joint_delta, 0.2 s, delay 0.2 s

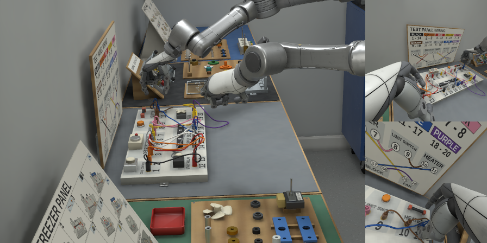R joints 68 45 -79 77 45 -58 77, 822 -245 108, 1 2 -100, 97 -24 0, 30, tips 14 20 134, 16 85 135, 7 47 80, -11 43 72. L joints 42 81 -51 123 78 -30 58, 600 248 226, -9 -62 -78, -99 15 0, 28, tips 15 -20 122, 17 -81 124, 7 -47 80, -11 -43 71. Torso joints 802. Base. Camera 663 1783 734, 3 -94 -34, -100 -2 -5

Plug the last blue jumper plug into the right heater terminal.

R493643531723525486492498t500500500i500496500m500500500r500500500 L524498488558356388582499t500500500i500501500m500500499r500499499 T501 B500500500
